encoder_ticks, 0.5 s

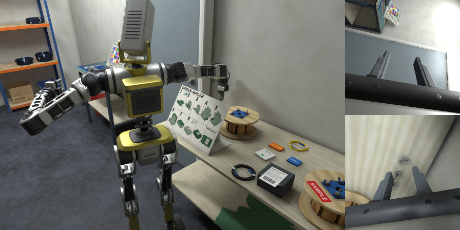R joints 46 78 -65 49 96 -71 99, 331 -675 886, 0 0 -100, 74 -67 0, 41. L joints -52 57 47 120 -26 20 4, 419 394 1129, 91 -41 0, 0 0 100, 50. Torso joints 479. Base. Camera -1119 223 1620, 84 -29 -46, -34 -94 -2
2574,2941,1310,2601,3141,1237,3177,41,1453,2696,2584,3411,1752,2276,2099,50,479,0,0,2048

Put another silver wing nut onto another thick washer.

2547,2864,1311,2502,3144,1282,3138,41,1454,2696,2584,3411,1752,2276,2099,50,479,0,0,2048
